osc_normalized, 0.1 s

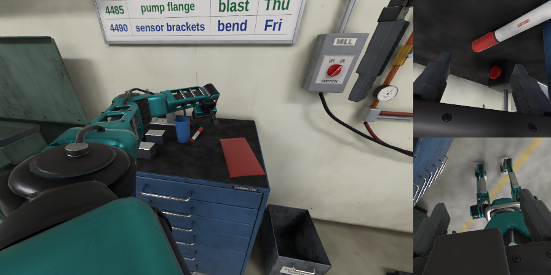R 340 66 359, 0 0 -100, 0 -100 0, 94. L 479 672 70, 16 55 -82, -96 29 1, 78. Camera 92 74 402, 49 70 -51, 82 -57 0

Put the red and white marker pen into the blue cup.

[0.000, 0.000, 0.000, 0.000, 0.000, 0.000, -1.00, 0.001, 0.004, -0.004, 0.000, 0.000, 0.000, -0.65]
